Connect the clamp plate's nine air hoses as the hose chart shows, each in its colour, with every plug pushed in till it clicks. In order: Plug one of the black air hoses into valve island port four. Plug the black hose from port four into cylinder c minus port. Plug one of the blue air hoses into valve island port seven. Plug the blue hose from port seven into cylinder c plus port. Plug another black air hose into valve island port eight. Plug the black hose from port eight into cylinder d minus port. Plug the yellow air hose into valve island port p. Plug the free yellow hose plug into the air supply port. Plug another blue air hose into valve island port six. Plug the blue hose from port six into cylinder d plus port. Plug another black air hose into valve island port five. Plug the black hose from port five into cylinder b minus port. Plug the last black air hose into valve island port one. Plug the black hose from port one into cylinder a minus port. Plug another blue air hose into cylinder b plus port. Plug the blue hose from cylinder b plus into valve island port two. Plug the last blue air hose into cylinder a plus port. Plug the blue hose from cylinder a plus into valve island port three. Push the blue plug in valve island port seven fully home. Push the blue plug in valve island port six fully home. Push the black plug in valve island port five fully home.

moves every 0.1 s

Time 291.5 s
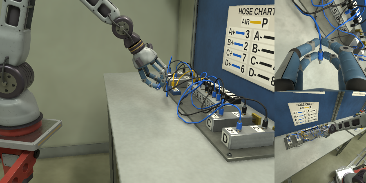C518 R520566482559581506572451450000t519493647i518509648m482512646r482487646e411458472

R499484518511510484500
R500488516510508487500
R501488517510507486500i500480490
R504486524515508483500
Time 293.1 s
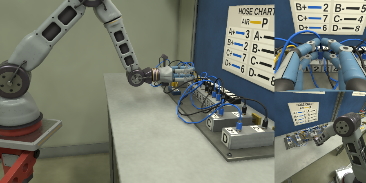C518 R559568519599499516516496401000t519493647i518509647m482512646r482488646e454485494

R517505501
R515502501
R514501500
R514502500
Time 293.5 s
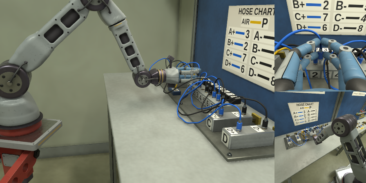C518 R566569519599499516516495401000t519493647i518509647m482512646r482488646e458488494

R513502499
R511501496
R507500490
R504500487
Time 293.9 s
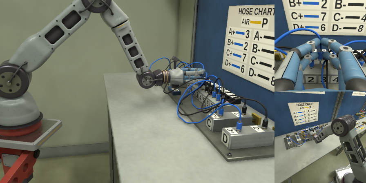C518 R570570516599499516516495401000t519493647i518509647m482512646r482487646e460490493

R503500486
R502501492
R502503499
R502503502
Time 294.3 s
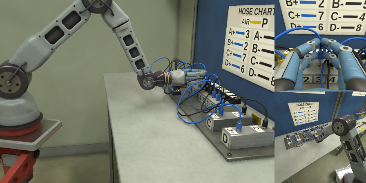C518 R570570514599499517516495401000t519493647i518509647m482512646r482487646e461490491

hold
R500500500
hold
R500501500
R499503500
R498506500
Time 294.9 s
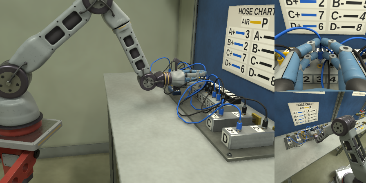C518 R570571514599499516516495401000t519493647i518509647m482512646r482487646e461491491

R498507500
R499506500
R500505500
R501504500
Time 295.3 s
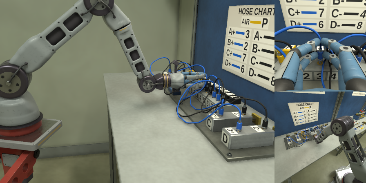C518 R570574514599499516516495401000t519493647i518509647m482512646r482487646e462492491

R501504500
R500504500
hold
hold
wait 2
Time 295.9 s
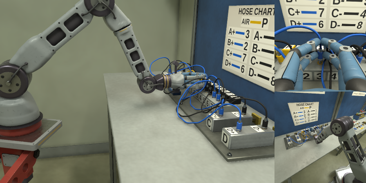C518 R570574515599499516516495401000t519493647i518508647m482512646r482487646e463493492

R501503500
R501504500
hold
R499503500
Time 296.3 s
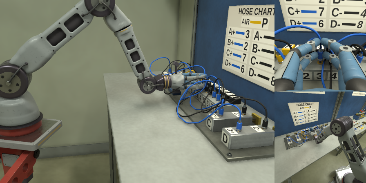C518 R570574515599499516516495401000t519493647i518508647m482512646r482487646e463493492

R499503500
hold
hold
Rt500520489i500472484m500476488r500524488
R499503500t500526484i500463475m500467480r500533480
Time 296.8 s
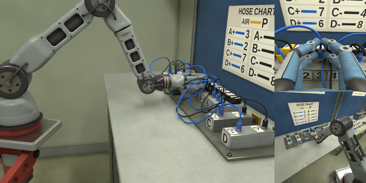C518 R570575515599499516516495401000t519494647i518508647m482512646r482487646e463493492

R499505500t500527484
R500508500t500526484r500533480
R500510500m500467480
R500511500
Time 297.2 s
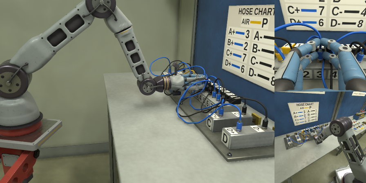C518 R570576515599498516516495401000t519494647i518507647m482511646r482488646e464495492

R499512500
R499513500
hold
R500510500
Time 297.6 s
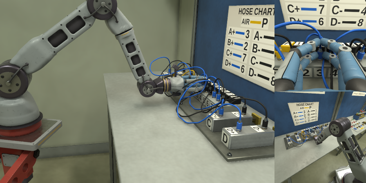C518 R570577515599498516516495401000t519494647i518507647m482511646r482488646e465496492

hold
hold
R499505500m500468480
R499501500t500517489i500474484m500476487r500525487
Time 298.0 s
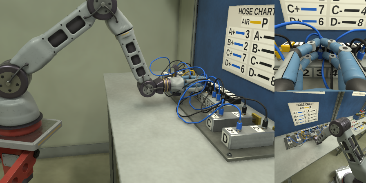C518 R570577515599498516516495401000t519494647i518507647m482511646r482488646e465496492

R499501500t500501496i500494495m500492496r500508496
R497500499t500489500i500509500m500505501r500496501
R487498498t500488500i500512500m500507501r500494501
R474494496t500488501i500513501m500507501
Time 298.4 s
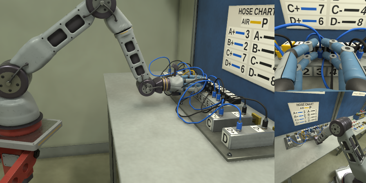C518 R568577514599499516516495401010t519486646i518512646m482513646r482485646e464494492

R466487494t500496501i500507501m500507501
R465481494i500502500r500499500
R467475495t500502500m500501500
R470471495i500499500m500499500
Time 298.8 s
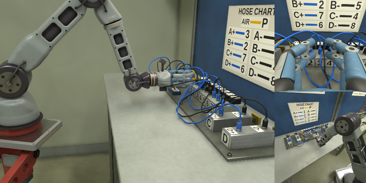C518 R554570512599499517516495401021t519482647i518519646m482520647r482482647e455484491

R473467495m500498500
R476467496
R480469497
R484474497
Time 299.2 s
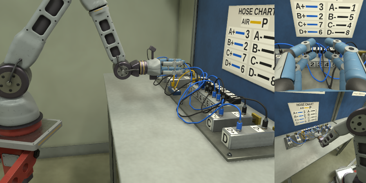C518 R543556510599499516516495401020t519482647i518518647m482518647r482482647e441472487

R490485498
hold
hold
hold
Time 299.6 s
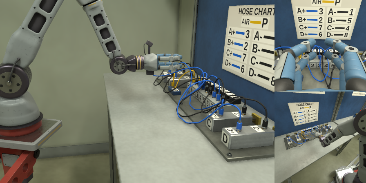C518 R541552510599499516516495401020t519482647i518518647m482518647r482482647e437470486

hold
hold
hold
hold
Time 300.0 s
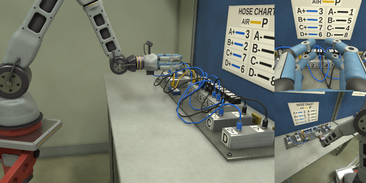C518 R541552510599499516516495401020t519482647i518518647m482518647r482482647e437470486

hold
hold
R501500489
R502500477
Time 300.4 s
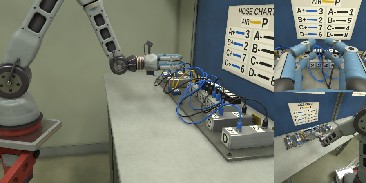C518 R541552508599499516516495401020t519482647i518518647m482518647r482482647e437470485

R503500465
R504501459
R504500454501500501500
R504501454
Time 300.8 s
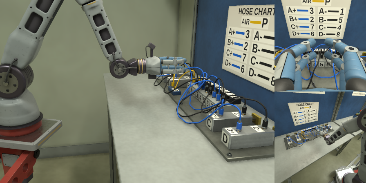C518 R542553492599500517517496401020t519482647i518518647m482518647r482482647e438469476

R505502453
R507505455501500500500
R512514461
R518525471501501501500
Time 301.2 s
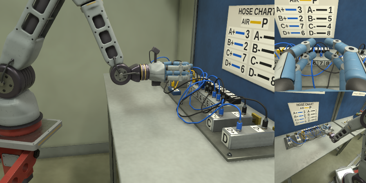C518 R545555474599500517517497401020t519482647i518518647m482518647r482482647e441471466

R523534484
R525536496
R530534505501500500500
R533528511
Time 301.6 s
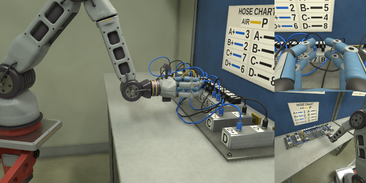C518 R556569470599501516516499401020t519482647i518518647m482518647r482482647e456483463

R534520515
R531511517500500501500
R525505515
R518502511
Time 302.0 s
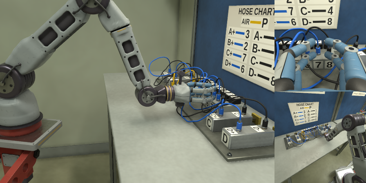C518 R569575477599501516516499401020t519482647i518518647m482518647r482482647e464491467

R509501506
hold
hold
hold
